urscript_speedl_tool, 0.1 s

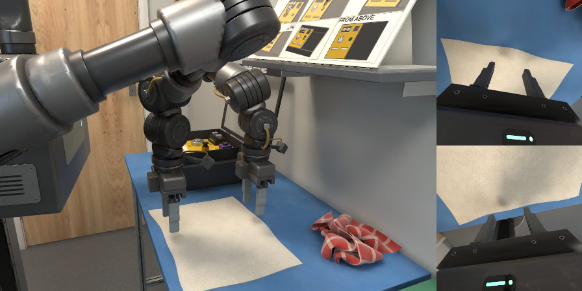R -104 371 635, 0 100 0, 36 0 -93, 60. L 90 372 712, 0 100 1, 36 1 -93, 60. Base. Camera 434, 0 30 95, 100 -1 0

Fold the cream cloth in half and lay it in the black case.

speedl(in_tool([0.017, 0.000, 0.097, 0.00, 0.00, 0.00]), a=5) # right
rq_move(115) # right
speedl(in_tool([0.047, 0.010, 0.096, 0.00, 0.00, 0.00]), a=5) # left
rq_move(116) # left
set_base([0.000, 0.000, 0.00])
